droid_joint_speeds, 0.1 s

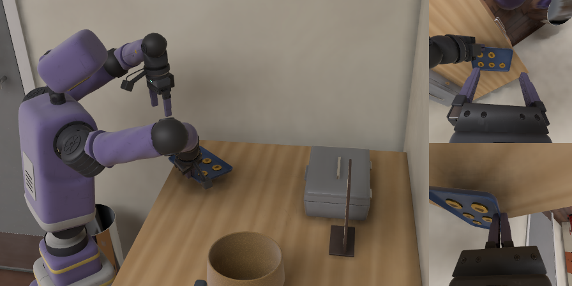R joints -44 128 33 124 99 -28 -40, 357 -119 53, 23 44 -87, -96 -5 -27, 2. L joints 114 2 -66 82 -76 116 -93, 324 -50 247, 0 0 -100, 0 100 0, 68. Torso joints 269. Camera -288 -1362 950, 44 75 -50, 84 -54 -6

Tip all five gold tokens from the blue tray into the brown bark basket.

[1.14, -0.77, -0.43, 0.46, -0.10, -0.75, 0.50, 1.00, 0.00, 0.00, 0.00, 0.00, 0.00, 0.00, -0.01, 0.00, 0.000]
